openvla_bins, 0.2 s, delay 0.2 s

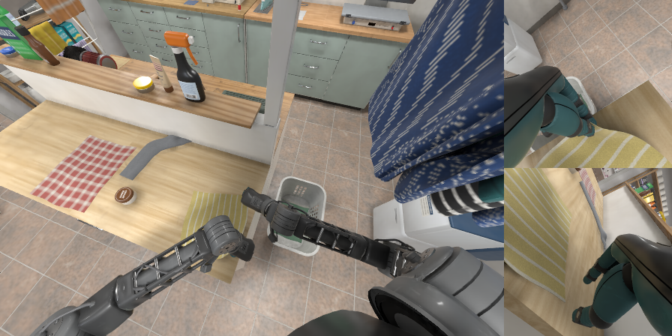R -3 119 693, 0 -4 100, -92 -39 -2, 25, tips 14 18 125, 17 74 129, 6 44 73, -10 40 65. L -62 294 604, -37 35 86, -87 -45 -19, 0, tips 11 -44 125, 17 -51 125, 6 -45 63, -11 -43 56. Base. Camera 722, 0 -50 -87

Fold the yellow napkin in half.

128 129 129 115 135 122 102 129 129 128 128 127 128 128 128 128 128 128 128 133 133 134 131 119 133 0 128 128 128 128 128 128 128 128 128 128 128 128 128 128 128
